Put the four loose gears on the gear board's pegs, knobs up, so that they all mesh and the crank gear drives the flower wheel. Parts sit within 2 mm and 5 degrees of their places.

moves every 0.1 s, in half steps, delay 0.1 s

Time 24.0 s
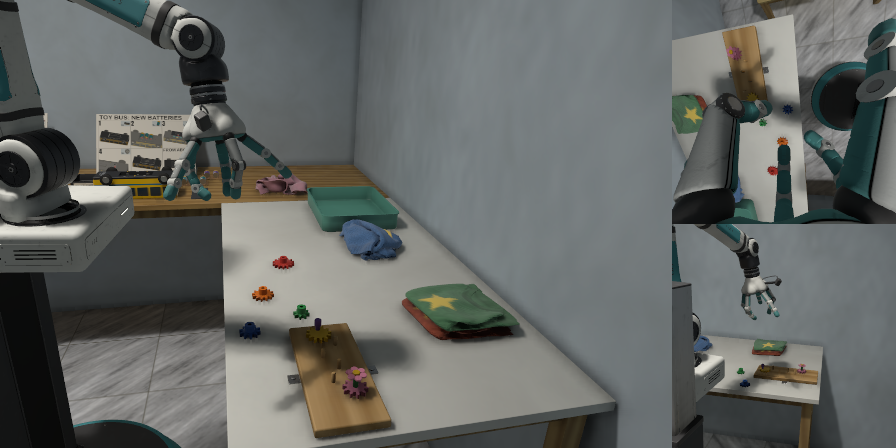C521 R450562453517597486438522575055t500464647i612464629m521529647r479528646l388464629e344470478

R508572554517498507500
R510586554510492516500l499500499
R508598550505490520500i502500498
R506602542502490518500
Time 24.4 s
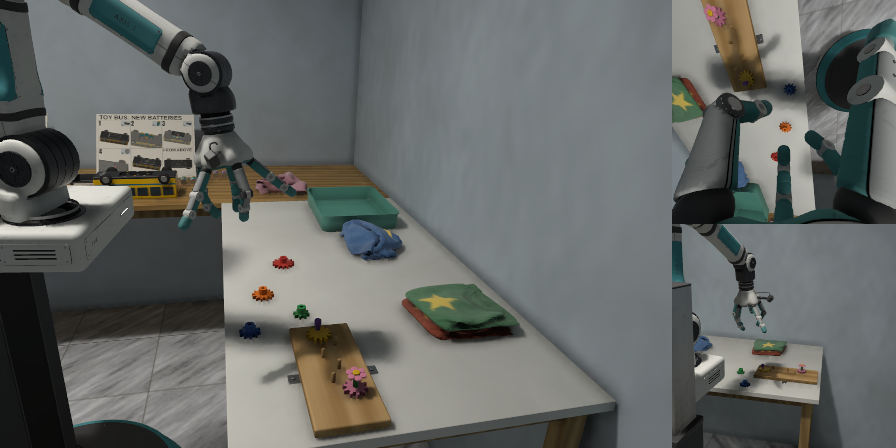C521 R452577466513599498438510578056t500464647i611464631m521529647r479529646l389464631e354469477

R505604528503492514500
R504604518501494510500i503499497
R501592510502496506500
R498576507
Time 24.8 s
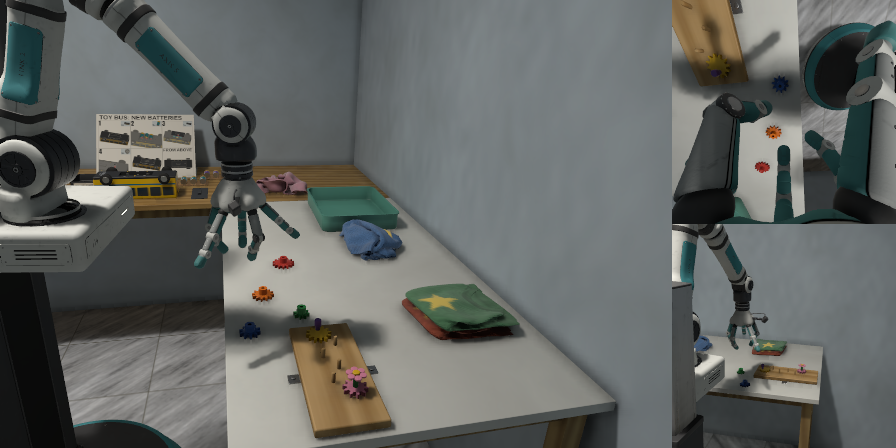C521 R453601473501600500433501574056t500464647i611464631m521529647r479529646l389464631e376471476

R497558503500498500500
R496542501i502499498
R498524501
R497510499i501499499
